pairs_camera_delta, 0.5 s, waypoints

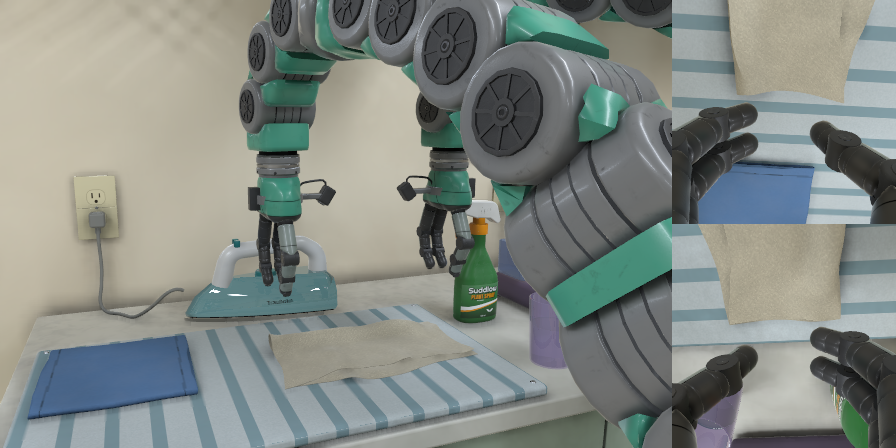R 173 61 892, 0 98 18, -36 -17 92, 36, tips 0 -27 145, 12 26 146, -12 26 147. L -79 78 798, 0 98 18, 35 17 -92, 36, tips 0 27 146, 12 -26 147, -12 -26 146. Camera 1266, 0 -98 -18

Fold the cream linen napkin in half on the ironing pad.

done
